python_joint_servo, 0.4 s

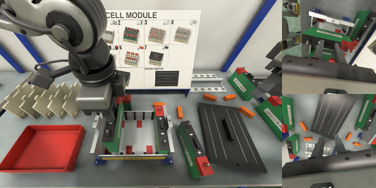R joints 123 79 -102 125 -73 103 19, 321 -320 216, 0 0 -100, -47 89 0, 30. L joints 126 30 -108 131 -64 72 3, 279 78 179, 0 0 -100, 100 2 0, 28. Torso joints 411. Base. Head 0 49. Camera 118 0 431, 66 0 -75, 0 -100 0
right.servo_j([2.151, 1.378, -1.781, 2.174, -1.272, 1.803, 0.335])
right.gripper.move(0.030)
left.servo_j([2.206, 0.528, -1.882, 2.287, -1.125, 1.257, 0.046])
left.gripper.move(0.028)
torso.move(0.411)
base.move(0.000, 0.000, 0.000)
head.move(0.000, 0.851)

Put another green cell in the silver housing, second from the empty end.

left.servo_j([2.151, 0.508, -1.934, 2.309, -1.219, 1.204, 0.087])
left.gripper.move(0.000)
